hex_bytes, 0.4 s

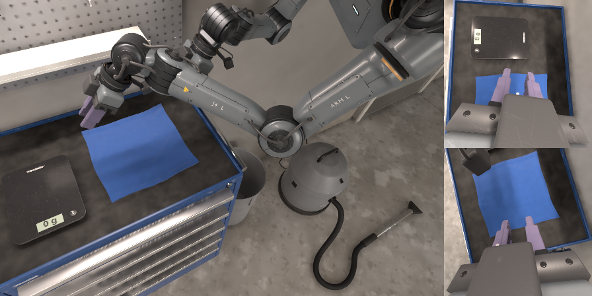R -70 562 606, -51 83 -23, -41 0 91, 29. L -271 560 476, -58 79 -21, -34 0 94, 28. Camera 1718, 8 80 59, 100 -10 0

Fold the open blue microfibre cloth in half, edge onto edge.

6F680198A800800800B246D57FF97B800800800B40
